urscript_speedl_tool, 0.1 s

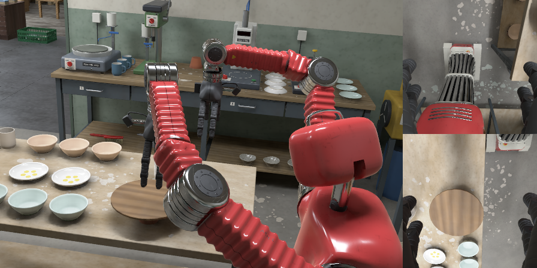R 57 527 1335, 0 100 0, -14 0 -99, 126, tips 18 -74 147, 18 74 147, -18 74 147, -18 -74 147. L -76 524 1008, 0 100 0, 14 0 99, 126, tips 18 74 147, 18 -74 147, -18 -74 147, -18 74 147. Camera 963, 2 39 92, 100 -6 0

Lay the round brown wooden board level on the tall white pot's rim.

speedl(in_tool([-0.002, 0.007, 0.122, 0.00, 0.00, 0.00]), a=5) # right
rq_move(0) # right
set_thumb([0.000, 0.000, 0.000]) # right
set_index([0.000, 0.000, 0.000]) # right
set_middle([0.000, 0.000, 0.000]) # right
set_ring([0.000, 0.000, 0.000]) # right
speedl(in_tool([0.008, 0.001, 0.126, 0.00, 0.00, 0.00]), a=5) # left
rq_move(0) # left
set_thumb([0.000, 0.000, 0.000]) # left
set_index([0.000, 0.000, 0.000]) # left
set_middle([0.000, 0.000, 0.000]) # left
set_ring([0.000, 0.000, 0.000]) # left
